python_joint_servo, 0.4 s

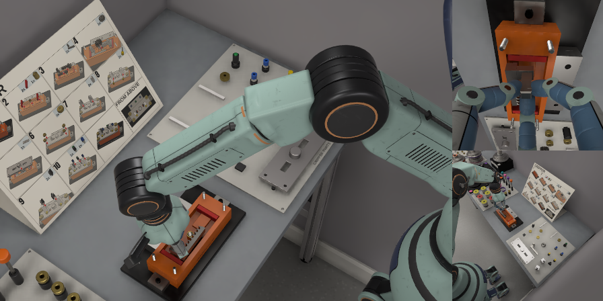R joints -37 39 84 -15 62 74, 436 293 88, -4 -22 -98, 88 -46 7, 5, tips 0 -14 145, 11 5 145, -5 3 144. Torso joints 287. Base. Camera 47 704 1153, 32 -49 -81, -83 -56 0
arm.servo_j([-0.650, 0.674, 1.468, -0.256, 1.081, 1.283])
arm.gripper.move(0.005)
arm.move_thumb(0.000, -0.014, 0.145)
arm.move_index(0.011, 0.005, 0.145)
arm.move_middle(-0.005, 0.003, 0.144)
torso.move(0.287)
base.move(0.000, 0.000, 0.000)

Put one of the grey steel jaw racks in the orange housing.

arm.servo_j([-0.663, 0.692, 1.443, -0.282, 1.120, 1.332])
arm.gripper.move(0.000)
arm.move_thumb(0.000, 0.002, 0.136)
arm.move_index(0.000, -0.010, 0.136)
arm.move_middle(-0.002, -0.001, 0.141)
